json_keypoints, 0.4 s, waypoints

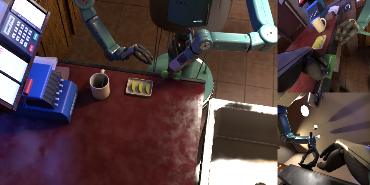R 428 -139 15, 46 88 -7, -1 8 100, 16, tips 15 31 124, 22 62 126, 4 62 125. L 468 -17 16, -14 -5 -99, -71 71 6, 16, tips 15 -31 124, 21 -62 125, 4 -61 125. Camera 1523 4 1612, -50 -9 -86, -17 99 0
{"right": {"points": [372.1, -244.8, 23.7, 428.0, -140.3, -2.4, 427.7, -137.4, 33.3], "thumb": [15.3, 31.2, 124.4], "index": [21.5, 61.8, 125.7], "middle": [3.5, 62.4, 125.2]}, "left": {"points": [484.5, -11.3, 135.0, 455.6, -4.7, 17.4, 480.7, -29.8, 15.2], "thumb": [14.9, -31.1, 124.1], "index": [21.1, -62.1, 125.4], "middle": [4.0, -61.2, 124.8]}}

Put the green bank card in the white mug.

{"right": {"points": [370.4, -236.1, 0.0, 427.0, -130.4, -19.0, 427.0, -130.1, 17.1], "thumb": [15.2, 30.8, 124.1], "index": [21.5, 61.9, 125.8]}, "left": {"points": [485.4, -11.4, 131.0, 454.0, -2.7, 13.8, 482.4, -31.2, 11.0], "thumb": [14.6, -31.7, 124.8], "index": [21.0, -61.9, 125.0], "middle": [4.0, -70.2, 128.0]}}
